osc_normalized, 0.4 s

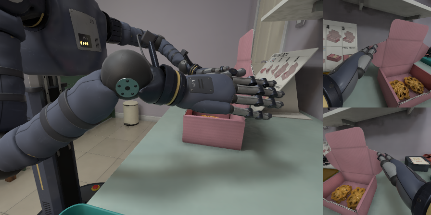R 542 -140 917, 30 73 -62, 94 -10 34, 31, tips 56 104 74, 25 146 93, 4 153 102, -18 145 98, -39 121 88. L 558 153 915, 22 -76 -61, -94 0 -34, 31, tips 57 -103 74, 25 -146 94, 5 -153 102, -18 -144 98, -40 -121 88. Base. Camera 496 -507 1011, -22 94 -27, 97 24 1

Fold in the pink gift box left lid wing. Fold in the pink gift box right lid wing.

[-0.043, 0.023, 0.003, 0.000, 0.000, 0.000, 0.38, 0.000, 0.000, 0.000, 0.007, -0.019, 0.016, 0.000, 0.000, 0.000, 0.000, 0.000, 0.000, 0.000, 0.000, 0.000, -0.046, -0.020, 0.002, 0.000, 0.000, 0.000, 0.38, 0.000, 0.000, 0.000, 0.006, -0.004, -0.008, 0.000, 0.000, 0.000, 0.000, 0.000, 0.000, 0.000, 0.000, 0.000, 0.000, 0.000, 0.000]
